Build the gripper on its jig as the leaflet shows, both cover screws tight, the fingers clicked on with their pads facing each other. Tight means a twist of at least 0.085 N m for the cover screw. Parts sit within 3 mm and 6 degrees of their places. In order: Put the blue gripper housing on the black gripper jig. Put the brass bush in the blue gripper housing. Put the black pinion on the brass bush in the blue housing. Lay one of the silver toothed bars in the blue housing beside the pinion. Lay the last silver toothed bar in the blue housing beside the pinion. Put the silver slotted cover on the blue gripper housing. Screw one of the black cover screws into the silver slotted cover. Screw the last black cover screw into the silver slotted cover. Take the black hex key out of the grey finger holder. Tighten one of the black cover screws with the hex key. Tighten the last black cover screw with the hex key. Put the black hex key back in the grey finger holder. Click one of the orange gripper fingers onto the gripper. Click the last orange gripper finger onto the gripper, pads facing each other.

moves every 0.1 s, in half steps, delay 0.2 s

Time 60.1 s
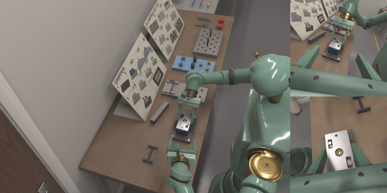C549 R536783453477573436406500534059e607774520 L530754409515534593599500484089e544721291

R501496499
R500504500
hold
hold
R501500499
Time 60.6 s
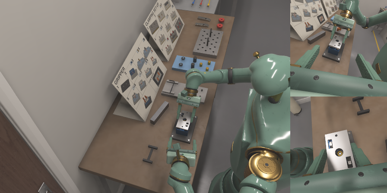C549 R536782453477573436406500534059e606773520 L530754409515534593599500484089e544721291

hold
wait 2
R501502501499498499500
R501508501
R500510503
R501510501
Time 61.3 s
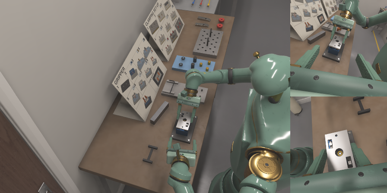C549 R537783453478573435406501533059e607773520 L530754409515534593599500484089e544721291

hold
hold
hold
R500504500
R500508500
R500508500
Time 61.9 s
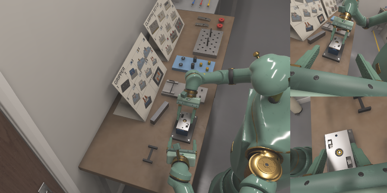C549 R537784454478573435406501533059e608774520 L530754409515534593599500484089e544721291

R500506500
R500504500
hold
hold
R500504500500500500515
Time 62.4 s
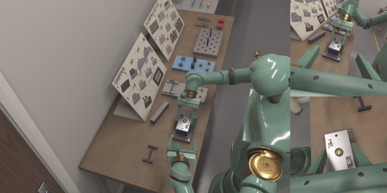C549 R536786454478573435406501533059e608774520 L530754409515534593599500484089e544721291

hold
hold
hold
R503488500
R503468500
R503448503503496500500e476482507
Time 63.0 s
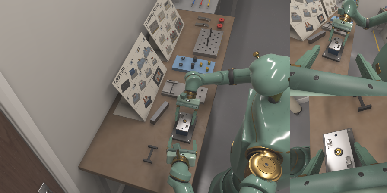C549 R536786454478573435406501533074e608774520 L530754409515534593599500484089e544721291

R507434510504492499500
R525428520510480499506
R551430534518464496500
R575446547527450496500
R594472553531440497500
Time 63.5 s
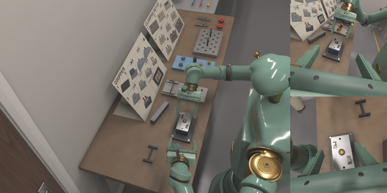C549 R540771457485577438403500523080e601763527 L530754409515534593599500484089e544721291

R600492564535430502500
R590502580540424506500e528414548
R562504597540422512500e534414543
R523504606535424516500e530414533
R497516610532428519500e534432526
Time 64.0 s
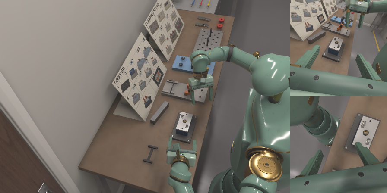C549 R563766474512593466407499463080e606740540 L530754409515534593599500484089e544721291

R485536605528432523500
R490556583522440523500
R500568554515454518500
R505564528510472513500
R504548516507484507500
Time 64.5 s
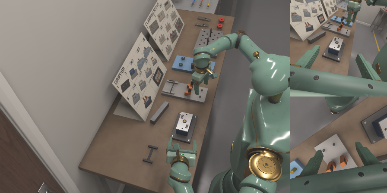C549 R562775500505600496445499417080e619731545 L530754409515534593599500484089e544721291

R501530507504492504500
R501518501
R503512500
hold
hold
